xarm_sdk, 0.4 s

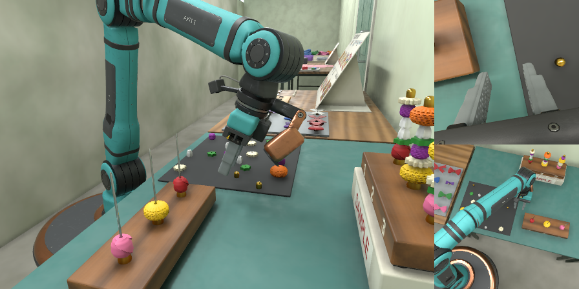R 514 -421 67, -37 6 -93, 18 98 -1, 38. Camera 583 -982 301, -15 93 -32, 99 15 -4
arm.set_servo_cartesian([513.5, -421.5, 66.5, -179.6, -22.1, 169.7])
arm.set_gripper_position(292)

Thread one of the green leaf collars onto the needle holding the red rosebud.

arm.set_servo_cartesian([539.9, -317.6, 60.5, -179.7, -22.1, 169.1])
